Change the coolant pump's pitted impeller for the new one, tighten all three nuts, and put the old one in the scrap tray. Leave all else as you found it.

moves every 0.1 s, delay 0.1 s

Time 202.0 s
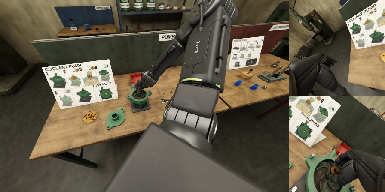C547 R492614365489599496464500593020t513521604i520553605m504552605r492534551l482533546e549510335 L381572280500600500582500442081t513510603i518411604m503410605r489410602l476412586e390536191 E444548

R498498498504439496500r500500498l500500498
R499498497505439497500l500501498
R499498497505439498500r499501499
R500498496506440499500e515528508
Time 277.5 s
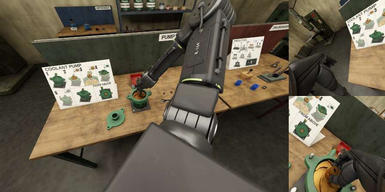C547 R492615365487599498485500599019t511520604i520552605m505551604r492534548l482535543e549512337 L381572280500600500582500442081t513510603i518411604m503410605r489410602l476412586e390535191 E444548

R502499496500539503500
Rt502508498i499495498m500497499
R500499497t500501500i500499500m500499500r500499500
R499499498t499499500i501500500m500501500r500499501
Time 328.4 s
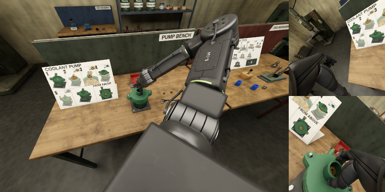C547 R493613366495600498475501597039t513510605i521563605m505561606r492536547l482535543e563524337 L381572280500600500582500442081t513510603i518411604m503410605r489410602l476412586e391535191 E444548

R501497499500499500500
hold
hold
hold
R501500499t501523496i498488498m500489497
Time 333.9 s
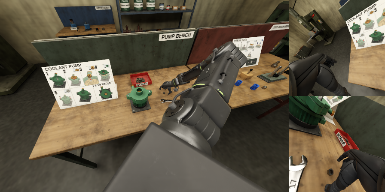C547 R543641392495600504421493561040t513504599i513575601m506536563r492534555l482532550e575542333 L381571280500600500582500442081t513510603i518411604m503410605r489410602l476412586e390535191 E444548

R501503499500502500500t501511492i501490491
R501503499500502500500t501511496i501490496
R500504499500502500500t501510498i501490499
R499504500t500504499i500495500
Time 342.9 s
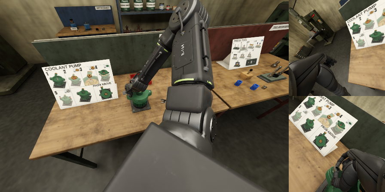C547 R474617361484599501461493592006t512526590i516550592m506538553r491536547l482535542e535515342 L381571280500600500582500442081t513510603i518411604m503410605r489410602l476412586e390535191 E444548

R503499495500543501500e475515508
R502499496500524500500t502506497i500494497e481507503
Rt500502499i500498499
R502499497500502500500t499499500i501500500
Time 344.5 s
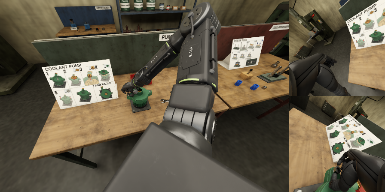C547 R473617360493600500406493533015t514520590i514559592m506537561r491534553l482533549e547519342 L381571280500600500582500442081t513510603i518411604m503410605r489410602l476412586e391535191 E444548

R501499499507433501500
R502499500507434502500
R502499500506434503500r500500501
R502499499505434505500
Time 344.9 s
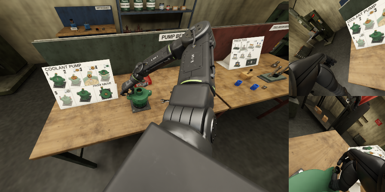C547 R473617360491600503410493456015t514520590i514559592m506536562r491534555l482533550e550531345 L381572280500600500582500442081t513510603i518411604m503410605r489410602l476412586e390535191 E444548

R500499498504434506500
R499499496502437507500e444500509
R498499496501456505500e454496505
Rt500503500i500497500e470493501
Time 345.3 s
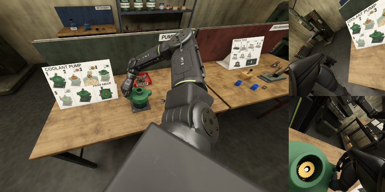C547 R473617359484599499466494406015t514520590i514559592m506536562r491534555l482533550e537535349 L381572280500600500582500442081t513510603i518411604m503410605r489410602l476412586e390535191 E444548

Rt501505500i501495500
R501499498500500500500i501495500
R501499499500502500500i500495500
Rt499497500i500495500
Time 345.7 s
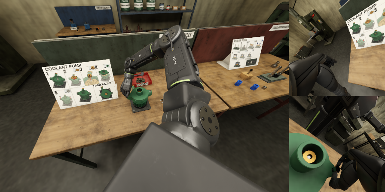C547 R473617359482598496486493401009t515524590i515554592m506536562r491534555l482533550e531534349 L381572280500600500582500442081t513510603i518411604m503410605r489410602l476412586e391535191 E444548

Rt500497500i501495500
R500499498t500499500i500498499
Rt501504498i501496497m500500499r500500499l500500499
Rt501508497i501494496m500500497r500500497l500500498
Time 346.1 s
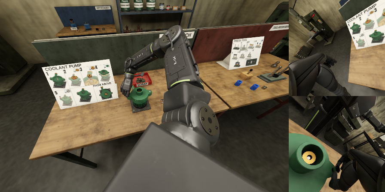C547 R473617359482598496484493402009t514522591i515551592m506536562r491534555l482533550e531534349 L381572280500600500582500442081t513510603i518411604m503410605r489410602l476412586e391535191 E444548

Rl501500498
Rt500507498i501493497m500500497l501500498
R501498499500512499500m500500497r500500498l501500498
R501498499499533497500i501492497r500500498
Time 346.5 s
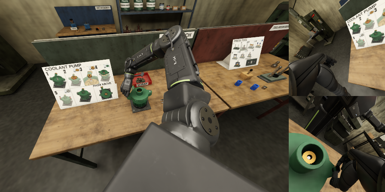C547 R473617359482598496483493402006t514525590i515550591m506537558r491534553l483533548e532533349 L381572280500600500582500442081t513510603i518411604m503410605r489410602l476412586e391535191 E444548

R501498500498551495500m500500497r500500498l500500498
R501498500496562494500t501507497r500500498l500500498
R501498500495565495500i502491495m500500498r500500498
R501498500494566496500m500500498r500501498l500501498
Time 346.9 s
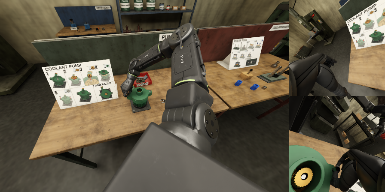C547 R473617360486599502440494420006t514526590i515550592m506537555r492534550l482533546e541531347 L381572280500600500582500442081t513510603i518411604m503410605r489410602l476412586e391535191 E444548

R502499499493566498500m500501498r500501498
R502499499493567499500
R503498499493567500500
R503498499493567501500
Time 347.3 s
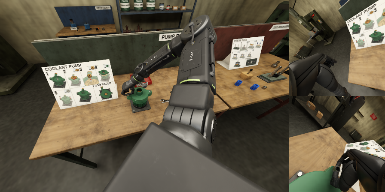C547 R473617360492600502401492486006t514525590i516550591m506537553r492535548l482534544e548525343 L381572280500600500582500442081t513510603i518411604m503410605r489410602l476412586e390535191 E444548

R504499499493566502500
R504499498494566503500e490499502
R504499498495566504500e487508507
R504499497496566505500e482515511
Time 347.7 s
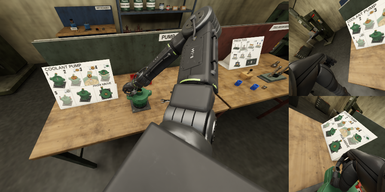C547 R473617360490600500420492560006t514525590i516550591m506538553r492535548l482534544e547521342 L381572280500600500582500442081t513510603i518411604m503410605r489410602l476412586e390535191 E444548

R504499497497566506500e473518514
R503499496498566507500e459515513
R503499496499555506500
R502499496500535503500
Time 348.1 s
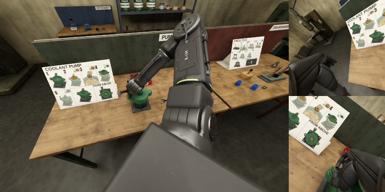C547 R474617361485599505486493599006t514525590i516550591m506538553r492535548l482534544e540525346 L381572280500600500582500442081t513510603i518411604m503410605r489410602l476412586e391535191 E444548

Rt501504498i500496498
R501498497501504500500t500499500i500499500
Ri500501500
R501499498500498500500t499498500i500501499
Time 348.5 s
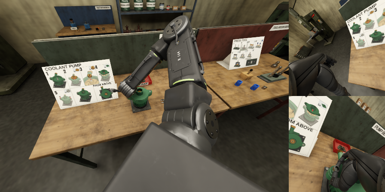C547 R475617360484598510516493598007t515525590i515551592m506538553r492535548l482534544e533526347 L381571280500600500582500442081t513510603i518411604m503410605r489410602l476412586e391535191 E444548

R500499499500486499500t499497500i500501499
R500499500500466497500t499497500i500502499
R500499500501448494500t500496500i500506500m500499503r500500502l500500501e540495492
R499499500502438494500t500498500i499506500m500499506r500499505l500499504e536487488
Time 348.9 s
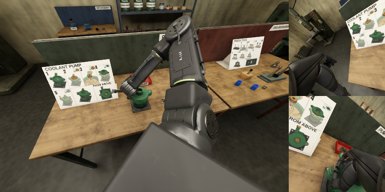C547 R475617360485599506494493600011t514522590i515554591m506538553r492535548l482534544e541526346 L381572280500600500582500442081t513510603i518411604m503410605r489410602l476412586e391535191 E444548

R499499500504434494500i499504500m500499506
R499499500505433494500i499501500m500500505
R500498499506432495500m500500504r500500502
R500499498507432496500r500500502l500500501
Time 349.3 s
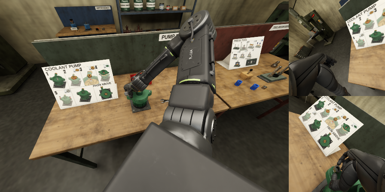C547 R473617360489599501434492574015t514520590i514559591m506536559r492534553l482533548e547522343 L381571280500600500582500442081t513510603i518411604m503410605r489410602l476412586e390535191 E444548

R501499498507433497500l500500501
R501499498507433498500r500500502l500500501
R501499499507433500500l501500501e496520509
R501499499507433501500l501500501
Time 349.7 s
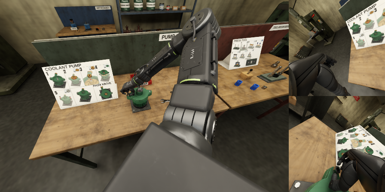C547 R473617360493600502400493505015t514520590i514559591m506536562r492534555l482533549e548522342 L381571280500600500582500442081t513510603i518411604m503410605r489410602l476412586e390535191 E444548

R502499499507433503500
R502499499506433504500l500500501
R502499498505433505500
R501499498504434506500
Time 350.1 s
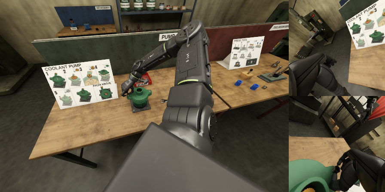C547 R473617360488599503427493432015t514520590i514559591m506536562r492534556l482533550e544530346 L381571280500600500582500442081t513510603i518411604m503410605r489410602l476412586e390535191 E444548

R500499497502446506500
R499499497500467504500
Rt501505500i501495500
R501499498500497500500
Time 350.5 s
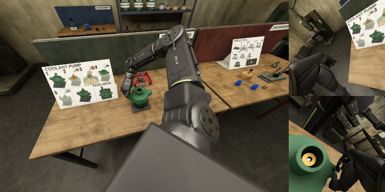C547 R473617359481598496484493401015t514520590i514558591m506536562r492534556l482533550e531534349 L381571280500600500582500442081t513510603i518411604m503410605r489410602l476412586e391535191 E444548

Ri501495500
R501499498500502500500i500495500
R500499498500502500500t500497500i500495500
Ri501495500
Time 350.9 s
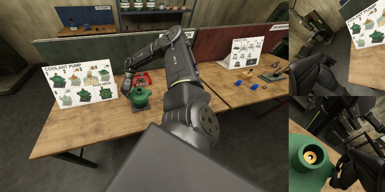C547 R473617359482598496485493401008t514524590i515553592m506536562r492534556l482533550e531534349 L381571280500600500582500442081t513510603i518411604m503410605r489410602l476412586e390535191 E444548

R500499499t500501499i500499499
Rt501506498i501496497m500500498r500500498l500501498
Rt501509497i501494496m500500497r500500497l501500498
Rt500506498i501494497l501500498
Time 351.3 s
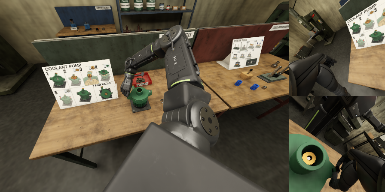C547 R473617359482598496484493402007t514524590i515551591m506536562r492534555l482533550e531534349 L381571280500600500582500442081t513510603i518411604m503410605r489410602l476412586e391535191 E444548

R500499499500504499500t500506498i501493497m500500497r500500497l501500498
R500499499500522498500i501492497m500500497l500500498
R500498499499542496500t501506498r500500498l500500498
R501499499497558495500m500500497r500500498l500500498
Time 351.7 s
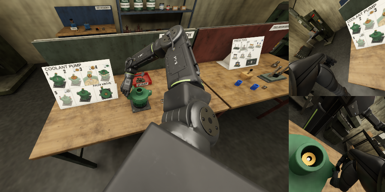C547 R473617359482598497477493403005t514526590i515550591m506536558r492533552l483533547e533533349 L381571280500600500582500442081t513510603i518411604m503410605r489410602l476412586e391535191 E444548

R501499499495564495500t501507498i502492496r500500498
R501499500494566496500t501507497m500500498r500500498l500500498
R501499500493566497500m500501498r500501498l500501498
R502499499493566498500
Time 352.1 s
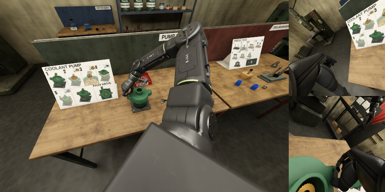C547 R473617360489599503419493441005t514525590i516550592m506536555r492533550l482533545e546530346 L381571280500600500582500442081t513510603i518411604m503410605r489410602l476412586e390535191 E444548

R503498499493566499500
R503499498493566500500
R503499498493566501500m500500499r499501499l500501500
R504499498493566503500
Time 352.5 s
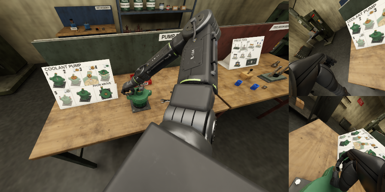C547 R473617360492600501401492515006t514525590i516550591m506537553r492534548l482534543e548521342 L381571280500600500582500442081t513510603i518411604m503410605r489410602l476412586e390535191 E444548

R504499498494566504500e489503505
R504499497495566505500e486512510
R504499497496566505500e476517513
R504500496498566506500e466517514
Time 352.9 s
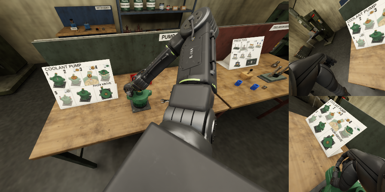C547 R474617360488599500441493580006t514526590i516550592m506537552r491535548l482535543e546522343 L381571280500600500582500442081t513510603i518411604m503410605r489410602l476412586e390535191 E444548

R503500496499562506500e456514512
R502500496500545504500
Rt501505498i500494497r500501499
Rt500502499i500498499r500501500
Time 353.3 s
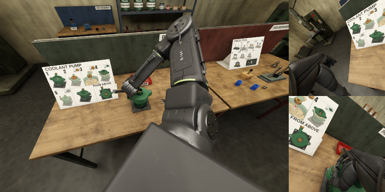C547 R475618360484598509512493599006t515526590i516550592m506537552r491535548l482535543e533527347 L381572280500600500582500442081t513510603i518411604m503410605r489410602l476412586e391535191 E444548

Rt500499500i501500500r500499500
R501499498500499501500t499498500i500501500r500499500
R500499498500494500500t499497500i500501500
R500499499500476498500t500497500i500502499
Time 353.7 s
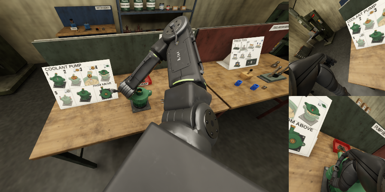C547 R475618360484598509516493598008t515525590i517552592m506537552r491535548l482535543e533527347 L381572280500600500582500442081t513510603i518411604m503410605r489410602l476412586e391535191 E444548

R500499500501456495500t500495500i500506499m500500502r500500501l500499501e535496493
R500498500502442494500t500498500i499506499m500499505r500500503l500499503e540490489
R500498500503435494500i498504500r500499503
R500498500504433494500m500500505r500499505l501498503e521481487
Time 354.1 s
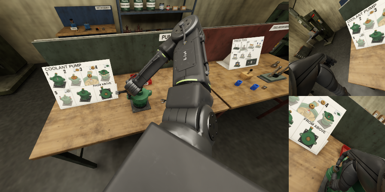C547 R474617360486599504476493597015t514520590i516557591m506537554r491535549l482534544e542525345 L381571280500600500582500442081t513510603i518411604m503410605r489410602l476412586e391535191 E444548

R500498500506433494500m500500505l501499504
R500499499507433495500r500500503
R500499498507433496500m499500503r500500502
R500499498507433498500l500500501
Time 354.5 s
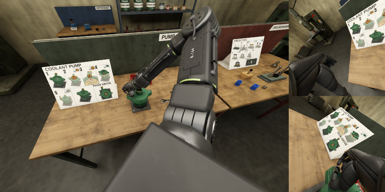C547 R473617360492600501410492543014t514521590i514559592m506536561r492534554l482533549e548521342 L381571280500600500582500442081t513510603i518411604m503410605r489410602l476412586e390535191 E444548

R501499499507433499500m500500501r500500501
R501499499507433501500
R502499499507433502500
R502499498506433503500
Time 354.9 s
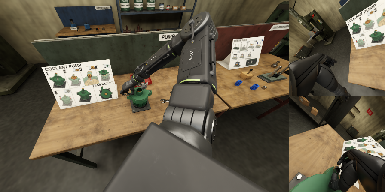C547 R473617360492600503403493475014t514521590i514559592m505536562r492534555l482533550e547525344 L381571280500600500582500442081t513510603i518411604m503410605r489410602l476412586e390535191 E444548

R502499498505433505500
R501499497504433506500
R500499497503437506500
R499499496501456505500
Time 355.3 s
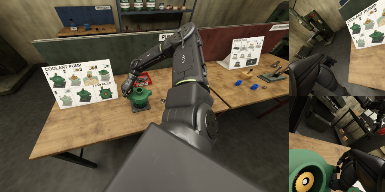C547 R473617359484599500458494409014t514521590i514559592m505536562r492534555l482533550e535532348 L381571280500600500582500442081t513510603i518411604m503410605r489410602l476412586e390535191 E444548

R499498497t500502501i500497500
R500498498500494501500t500505500i500495500
Rt500504500i500495500
R501499499500502500500t500501500i501495500
